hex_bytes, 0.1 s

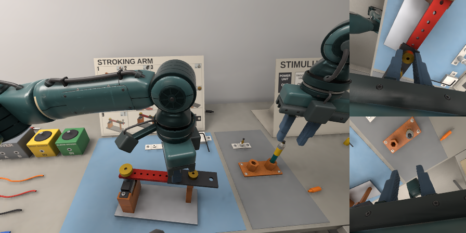R 274 267 270, 0 100 -1, 95 0 -31, 33. L 1 313 210, 1 100 0, -21 0 98, 20. Base. Head -6 37. Camera 1305, 0 61 80, 100 0 0

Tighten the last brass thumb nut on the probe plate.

800800800800800800B457FE8048067FC800575B94800800800800800
